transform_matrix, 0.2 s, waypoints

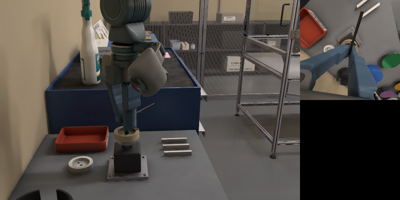R 513 -250 118, 1 0 -100, -81 59 -1, 4. Camera 354 342 392, 17 -92 -34, -98 -18 0
matrix: -0.586 -0.810 0.011 0.513 -0.810 0.586 0.000 -0.250 -0.007 -0.009 -1.000 0.118; gripper: 0.004

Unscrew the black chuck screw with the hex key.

matrix: 0.239 -0.971 0.009 0.516 -0.971 -0.239 -0.002 -0.252 0.004 -0.008 -1.000 0.116; gripper: 0.000
